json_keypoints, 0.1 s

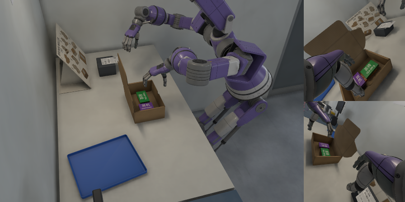R 501 -305 204, 12 12 -98, 69 70 18, 55, tips 15 12 125, 21 82 125, 4 82 125, -12 82 122. L 434 15 157, 9 -3 -100, -96 26 -9, 87, tips 15 4 125, 21 -98 126, 4 -97 125, -12 -98 122. Base. Camera 726 1212 1063, -17 -75 -64, -97 22 0
{"right": {"points": [486.1, -319.6, 321.9, 475.2, -330.8, 197.2, 526.8, -278.4, 210.4], "thumb": [15.1, 12.1, 124.6], "index": [20.7, 81.7, 125.1], "middle": [4.2, 81.8, 125.1], "ring": [-12.2, 82.3, 121.6]}, "left": {"points": [423.6, 17.9, 276.2, 382.8, 28.2, 151.9, 485.4, 0.8, 161.6], "thumb": [15.0, 4.1, 124.6], "index": [21.4, -97.6, 125.6], "middle": [4.2, -97.4, 125.1], "ring": [-12.3, -97.6, 121.6]}, "base": [0.0, 0.0, 0.000]}

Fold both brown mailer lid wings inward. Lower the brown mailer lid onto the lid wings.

{"right": {"points": [486.2, -317.9, 322.3, 475.5, -329.1, 197.7, 526.8, -277.0, 210.7], "index": [20.7, 81.1, 125.4], "middle": [4.2, 81.6, 125.3], "ring": [-12.1, 82.7, 121.6]}, "left": {"points": [423.8, 19.5, 276.1, 383.3, 29.6, 151.8, 485.2, 2.4, 161.5], "thumb": [15.1, 4.3, 124.6], "index": [21.3, -97.4, 125.6], "middle": [4.3, -97.4, 125.2], "ring": [-12.3, -97.8, 121.6]}, "base": [-2.5, -12.4, 0.019]}
